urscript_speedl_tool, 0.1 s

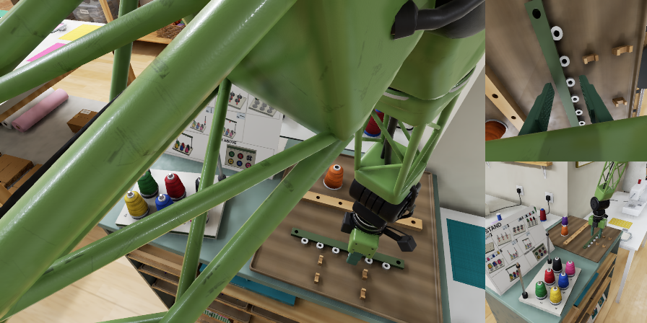R 226 664 313, 0 100 0, -37 0 -93, 46. Camera 683, -4 73 68, 100 6 0

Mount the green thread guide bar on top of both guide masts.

speedl(in_tool([0.002, -0.001, 0.023, 0.00, 0.00, 0.00]), a=5)
rq_move(136)
